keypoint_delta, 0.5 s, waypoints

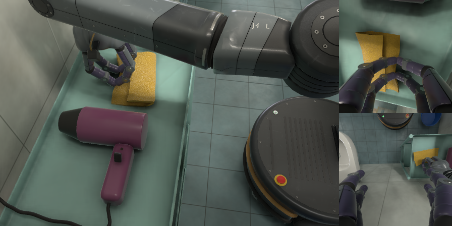R -86 255 729, 0 100 0, -15 0 -99, 151, tips 22 -87 176, 22 87 176, -22 87 176, -22 -87 176. L -131 535 510, 12 99 0, -99 12 3, 0, tips 22 8 173, 22 -4 171, -22 -6 173, -22 8 173. Camera 1356, -1 81 59, 100 1 0

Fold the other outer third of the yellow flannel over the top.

R500500500 L500501500t500482491i500523488m500526486r500472484
